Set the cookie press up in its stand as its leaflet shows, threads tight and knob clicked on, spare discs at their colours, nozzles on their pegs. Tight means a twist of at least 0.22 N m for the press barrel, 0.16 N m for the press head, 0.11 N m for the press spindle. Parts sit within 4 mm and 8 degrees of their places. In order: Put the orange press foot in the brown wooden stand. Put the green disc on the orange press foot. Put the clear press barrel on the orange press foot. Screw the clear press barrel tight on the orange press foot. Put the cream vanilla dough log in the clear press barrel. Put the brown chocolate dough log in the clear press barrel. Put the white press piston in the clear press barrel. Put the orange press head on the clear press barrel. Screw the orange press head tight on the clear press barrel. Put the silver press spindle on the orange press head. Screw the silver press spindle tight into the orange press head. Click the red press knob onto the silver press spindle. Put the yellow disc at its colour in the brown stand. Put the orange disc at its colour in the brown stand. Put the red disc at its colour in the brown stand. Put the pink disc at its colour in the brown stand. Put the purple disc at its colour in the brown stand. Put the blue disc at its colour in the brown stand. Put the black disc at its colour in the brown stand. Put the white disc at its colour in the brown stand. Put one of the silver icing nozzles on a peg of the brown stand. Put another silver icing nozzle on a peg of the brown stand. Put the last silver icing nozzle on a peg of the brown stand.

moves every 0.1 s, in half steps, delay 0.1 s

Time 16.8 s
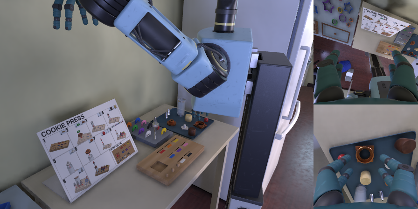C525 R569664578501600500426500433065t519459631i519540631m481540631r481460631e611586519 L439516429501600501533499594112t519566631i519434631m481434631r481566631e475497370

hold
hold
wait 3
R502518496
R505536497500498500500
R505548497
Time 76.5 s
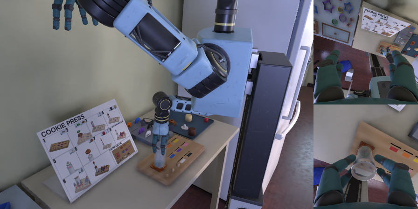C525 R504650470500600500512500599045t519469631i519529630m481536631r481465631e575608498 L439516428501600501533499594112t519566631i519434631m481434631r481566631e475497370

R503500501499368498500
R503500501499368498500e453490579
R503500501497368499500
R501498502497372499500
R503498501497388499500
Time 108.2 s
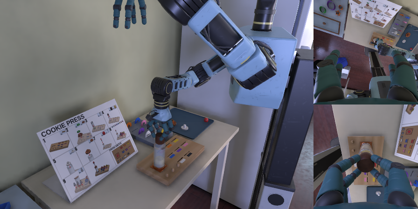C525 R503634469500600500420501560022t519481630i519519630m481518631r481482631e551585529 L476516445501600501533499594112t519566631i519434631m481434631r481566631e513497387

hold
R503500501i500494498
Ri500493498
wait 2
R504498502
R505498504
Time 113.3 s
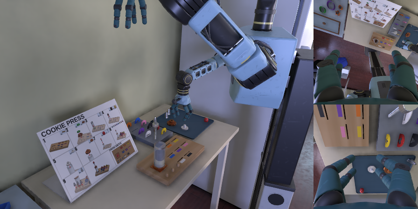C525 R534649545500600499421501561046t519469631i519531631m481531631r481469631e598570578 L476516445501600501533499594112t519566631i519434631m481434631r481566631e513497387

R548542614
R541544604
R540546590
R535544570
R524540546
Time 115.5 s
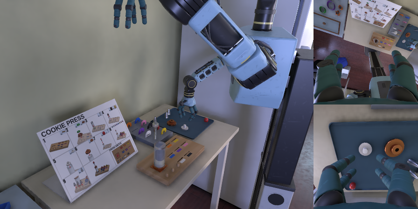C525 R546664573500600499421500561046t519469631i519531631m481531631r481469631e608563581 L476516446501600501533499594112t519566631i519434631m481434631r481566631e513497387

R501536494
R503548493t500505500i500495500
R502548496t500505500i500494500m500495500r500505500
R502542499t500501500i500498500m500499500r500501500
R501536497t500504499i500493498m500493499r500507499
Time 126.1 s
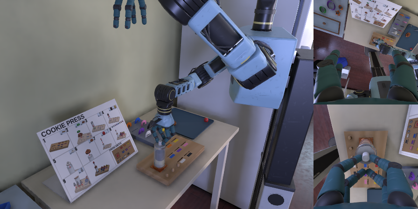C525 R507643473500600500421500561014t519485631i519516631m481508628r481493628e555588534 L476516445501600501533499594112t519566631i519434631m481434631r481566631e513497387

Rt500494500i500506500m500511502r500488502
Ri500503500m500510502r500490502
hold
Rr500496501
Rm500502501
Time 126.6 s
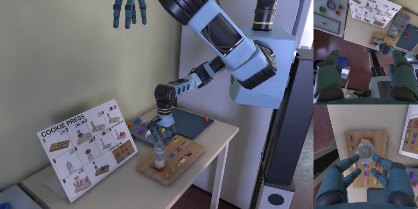C525 R507643473500600500421500561028t519478631i519522631m481520630r481480630e555588534 L476516445501600501533499594112t519566631i519434631m481434631r481566631e513497387

hold
hold
R505480511
R509464525500498500500
R512462549500492500500
R515474573500484500500
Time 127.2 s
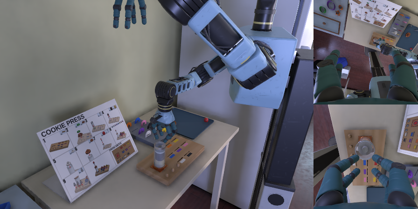C525 R507639476500600500420500560028t519478631i519522631m481522631r481478631e555587536 L476516445501600501533499594112t519566631i519434631m481434631r481566631e513497387

R521490598500474500500
R525500614500464500500
R522508625502456499500
R520512629502450499500
R518516635502444499500
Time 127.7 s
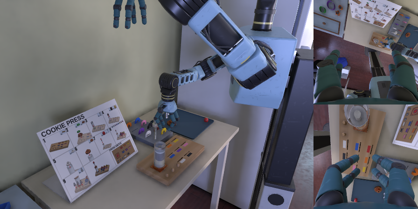C525 R511638499499600500408500539028t519478631i519522631m481522631r481478631e564584553 L476516445501600501533499594112t519566631i519434631m481434631r481566631e513497387

R519520637501442497500e557456580
R521524635501440497500e559454572
R523526632500438500500
R525526626500436500500
R526526625500436500500
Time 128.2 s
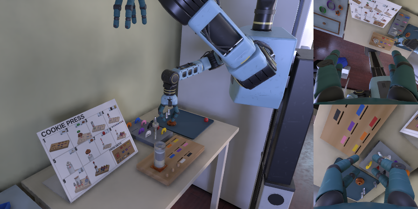C525 R515643528500600499400500495028t519478631i519522631m481522631r481478631e577575570 L476516445501600501533499594112t519566631i519434631m481434631r481566631e513497387

R525528626502438499500
R523534627502440499500
R520538627501442502500
R519540625501446502500
R522542621501450502500
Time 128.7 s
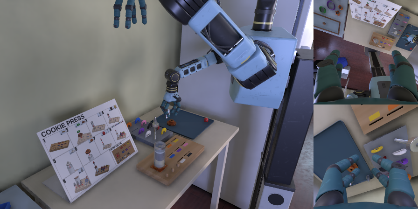C525 R520650556501600499413500451028t519478631i519522631m481522631r481478631e588568578 L476516445501600501533499594112t519566631i519434631m481434631r481566631e513497387

R523544616502456499500
R519546602503464501500
R515548585503474501500
R511546559
R508540535
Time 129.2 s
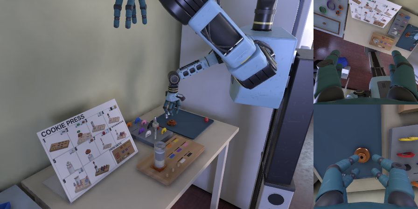C525 R524661580501600500431500428028t519478631i519522631m481522631r481478631e591568578 L476516446500600501533499594112t519566631i519434631m481434631r481566631e513497387

R505526516
hold
hold
hold
hold
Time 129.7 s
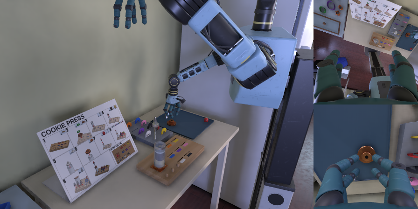C525 R525665583501600500431501427028t519478631i519522631m481522631r481478631e590570577 L476516445501600501533499594112t519566631i519434631m481434631r481566631e513497387

hold
R501498494
hold
R501498494
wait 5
Rt500488500i500512500m500512500r500488500
Rt500481500i500519500m500519500r500481500
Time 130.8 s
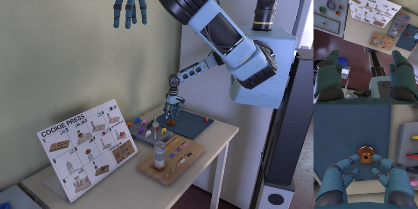C525 R525665582501600500431501427028t519478631i519522631m481522631r481478631e590570577 L476516445501600501533499594112t519566631i519434631m481434631r481566631e513497387

hold
hold
hold
hold
R501510497
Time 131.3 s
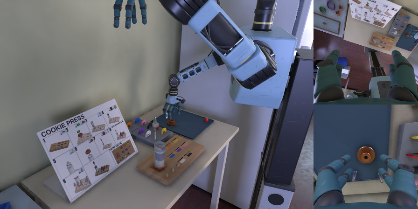C525 R525665582501600500431501427064t519460631i519540631m481540631r481460631e590570577 L476516445501600501533499594112t519566631i519434631m481434631r481566631e513497387

R501530494e482512490
R503546493
R501550494
R501546497
R502542499
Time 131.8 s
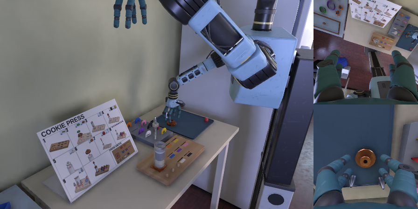C525 R525672582501600500431501427065t519459631i519541631m481540631r481460631e587573575 L476516445501600501533499594112t519566631i519434631m481434631r481566631e513497387

R504532500
R504518500
hold
hold
hold
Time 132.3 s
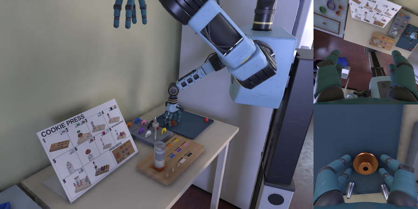C525 R525679582501600500431501427065t519459631i519541631m481540631r481460631e585576572 L476516445501600501533499594112t519566631i519434631m481434631r481566631e513497387

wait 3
Rt500505500i500495500m500495500r500505500
hold
Rt500505500i500495500r500505500
Rt500505500i500495500m500495500r500505500
Rt500505500i500495500m500495500r500505500
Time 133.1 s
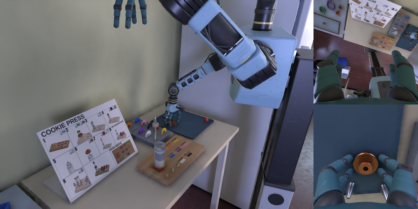C525 R525679582501600500431501427056t519464631i519536631m481536631r481464631e585576572 L476516445501600501533499594112t519566631i519434631m481434631r481566631e513497387

Rt500505500i500495500m500495500r500505500
Rt500505500i500495500m500495500r500505500
Rt500505500i500495500m500495500r500505500
Rt500500501i500495500m500498500r500505500
Rt500502500i500497500m500496500r500503500
Rt500505499i500492499m500491499r500507499
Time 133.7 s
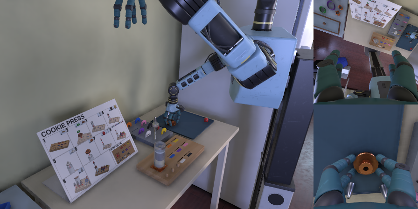C525 R525678582501600500431501427045t519469632i519530631m481531631r481470631e585576572 L476516445501600501533499594112t519566631i519434631m481434631r481566631e513497387

Rt500509498i500487497m500486497r500512497
Rt500509498i500486497m500486497r500514497
Ri500487497
Rm500487497
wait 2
R501478494
R499458487500498500500
R493442467500492500500
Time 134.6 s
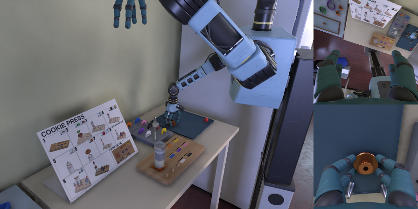C525 R525678582501600500431501427042t519471631i519529631m481530631r481471631e585576572 L476516445501600501533499594112t519566631i519434631m481434631r481566631e513497387

R489436445500484500500
R483432421500474500500
R480432404499464498500
R478436393499454498500
R481440387497448499500
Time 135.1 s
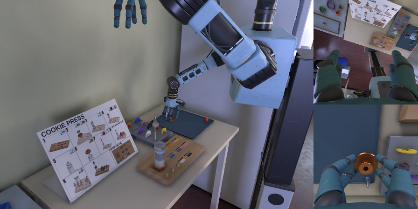C525 R522664570500600501442501418042t519471631i519529631m481530631r481471631e588570576 L476516446501600501533499594112t519566631i519434631m481434631r481566631e513497387

R482444384497444499500e472494496
R484448380500440500500e462496493
R483452379500438500500
R479456376500436500500
R479458376499434498500
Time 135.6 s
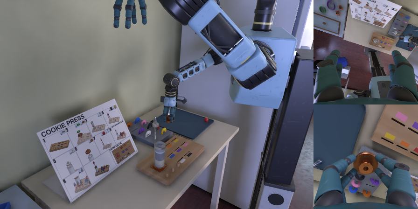C525 R518652545500600501481501402042t519471631i519529631m481530631r481471631e582569575 L476516445501600501533499594112t519566631i519434631m481434631r481566631e513497387

R482462377499434498500
R480462378499434498500
R479464376500436500500
R478462375500438500500
R479462372498440501500
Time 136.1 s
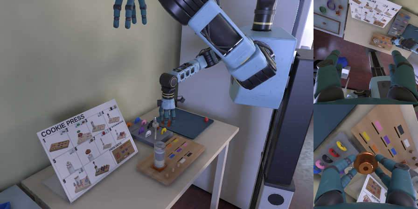C525 R513644518500600501531501405042t519471631i519529631m481530631r481471631e568572567 L476516445501600501533499594112t519566631i519434631m481434631r481566631e513497387

R479466372497442499500
R478470375498446501500
R477478377500452500500e430494414
R481484382500458500500
R485492394498468501500
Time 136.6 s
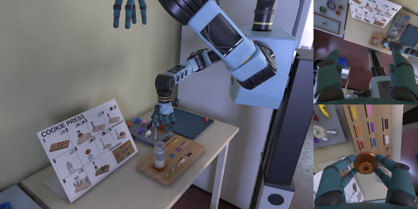C525 R508637490500600501568500427042t519471631i519529631m481530631r481471631e552573551 L476516445501600501533499594112t519566631i519434631m481434631r481566631e513497387

R489498410498476501500
R492510432
R497518450
R499518472
R501510487
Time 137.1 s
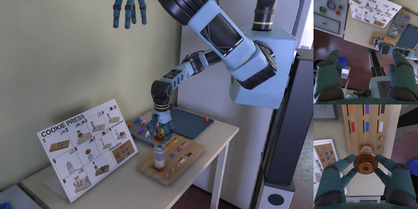C525 R505638471501600501580500439042t519471631i519529631m481530631r481471631e544573535 L476516445501600501533499594112t519566631i519434631m481434631r481566631e513497387

hold
R503500501
hold
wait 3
R503498505
hold
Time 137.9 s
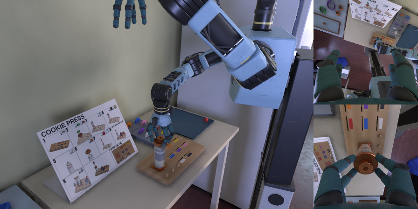C525 R505640470500600500579500439042t519471631i519529631m481530631r481471631e544574533 L476516445501600501533499594112t519566631i519434631m481434631r481566631e513497387

hold
hold
hold
R503500501
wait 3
R502504503
R500510504
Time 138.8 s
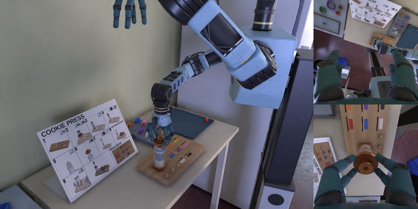C525 R505640470500600500579500439042t519471631i519529631m481530631r481471631e544574534 L476516445501600501533499594112t519566631i519434631m481434631r481566631e513497387

R500514504
R501516502
R501512502
hold
hold
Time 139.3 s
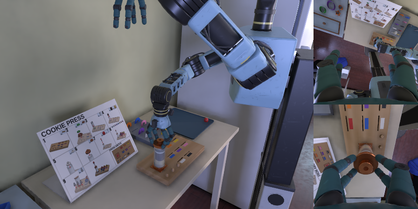C525 R504643470500600500580500439042t519471631i519529631m481530631r481471631e545575533 L476516445501600501533499594112t519566631i519434631m481434631r481566631e513497387

hold
hold
R501500502501524502500
R501500502501550502500
R503500501500584500500
R503502501500608500500
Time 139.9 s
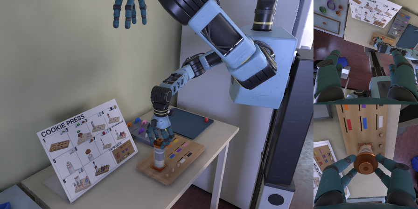C525 R504643470500600501571500430042t519471631i519529631m481530631r481471631e545576533 L476516445501600501533499594112t519566631i519434631m481434631r481566631e513497387

R503502501500622500500
R503500501500626500500
R503500501500628500500e516522492
R504500502500628500500
R504500502501628502500
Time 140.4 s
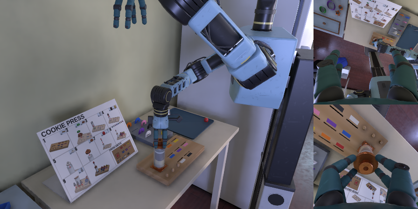C525 R504643470501600500491500400042t519471631i519529631m481530631r481471631e549581532 L476516445501600501533499594112t519566631i519434631m481434631r481566631e513497387

R503500501501628502500
R503500501500628500500
R503500501500628500500
R503500501500628500500
R503498501501626502500
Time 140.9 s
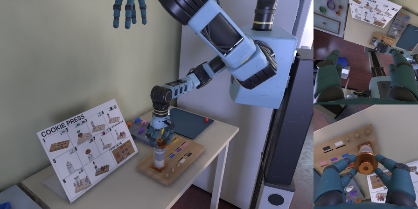C525 R504643469501600500412501452042t519471631i519529631m481530631r481471631e553587528 L476516445501600501533499594112t519566631i519434631m481434631r481566631e513497387

R503498501501626502500e521524480
R502498503501628502500
R502498503500628500500
R504498502500628500500
R503500501501628502500i501488497m501487497r501512497
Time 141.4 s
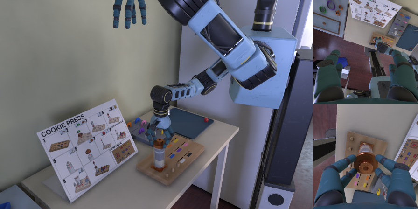C525 R503643469501600500411501546042t519471631i519529631m481529631r481471631e558593523 L476516445501600501533499594112t519566631i519434631m481434631r481566631e513497387

R504500500501628502500e524520466
R503500501501628502500
R503498501501624502500i501488497m501487497r501512497
R504498502500608500500i501488497m501487497r501512497
R504498502500584500500i501488497m501487497r501512497e512506481
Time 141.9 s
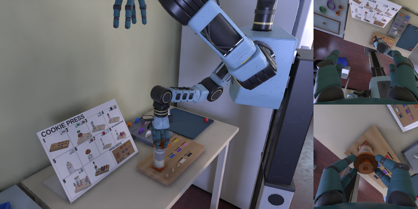C525 R503643470500600499489501599042t519471631i519529631m481529631r481471631e564598515 L476516445501600501533499594112t519566631i519434631m481434631r481566631e513497387

R504498502501552502500i501488497m501487497r501512497
Ri501488497m501487497r501512497
Ri501488497m501487497r501512497
Ri501488497m501487497r501512497
Ri501488497m501487497r501512497
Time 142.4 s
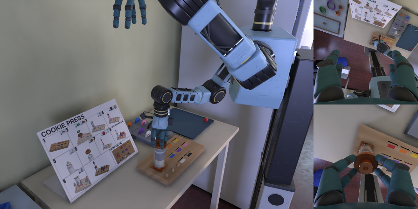C525 R503643470499600500528500596041t519471631i519529631m481529631r481471631e567599513 L476516445501600501533499594112t519566631i519434631m481434631r481566631e513497387

Rt499506499i501491498m501490498r501509498
Rt500502500i500497500m500497500r500503500
R503496501500496500500t500499500i500501500m500501500r500499500
R503498501500476500500t500497500i500503500m500503500r500497500
R503498501500450500500t500495500i500505500m500505500r500495500
R503500501500418500500t500492500i500507500m500507500r500493500
R501500502500394500500t500494500r500495500e473482536
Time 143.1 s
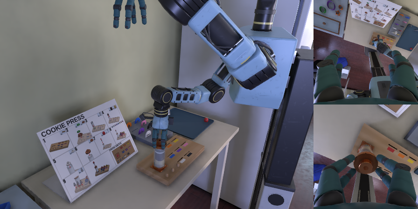C525 R503643470499600500509500600049t519467631i519532631m481533631r481467631e566598514 L476516445501600501533499594112t519566631i519434631m481434631r481566631e513497387

R501500502500380500500t500497500i500504500m500503500
R503500501499376498500
R503498501499374498500
R501498502499374498500
R502498503499372498500e471472532
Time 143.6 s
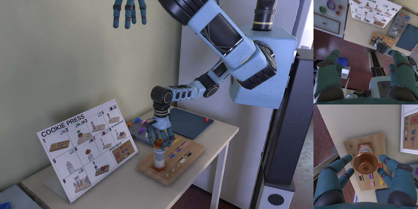C525 R503643469500600500426500568058t519463631i519537631m481537631r481463631e560594521 L476516445501600501533499594112t519566631i519434631m481434631r481566631e513497387

R502498503499374498500
R502498503500374500500
R503498501497374499500
R503498501499372498500
R503498501499372498500
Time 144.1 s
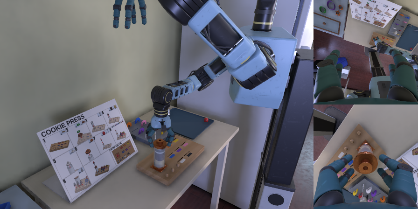C525 R504643469500600500403500477058t519463631i519537631m481537631r481463631e554589527 L476516445501600501533499594112t519566631i519434631m481434631r481566631e513497387

R503498501500374500500e476468518
R504498502500374500500
R502498503500374500500
R502500503499374498500
R502500503499374498500
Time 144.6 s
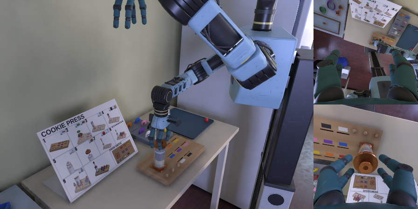C525 R504643469500600501464500407058t519463631i519537631m481537631r481463631e549582531 L476516445501600501533499594112t519566631i519434631m481434631r481566631e513497387

R503500501500372500500
R503498501500372500500
R503498501500376500500
R504498502500394500500
R504500502500416500500
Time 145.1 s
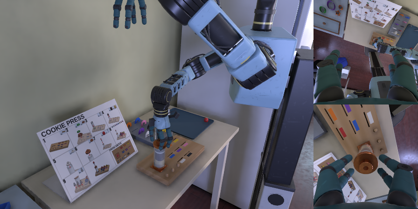C525 R504643470500600500556500417058t519463631i519537631m481537631r481463631e546577533 L476516445501600501533499594112t519566631i519434631m481434631r481566631e513497387

R504500502500448500500
hold
R503498501
hold
R503498501500500500500
hold
Rt500505500i500495500m500495500r500505500
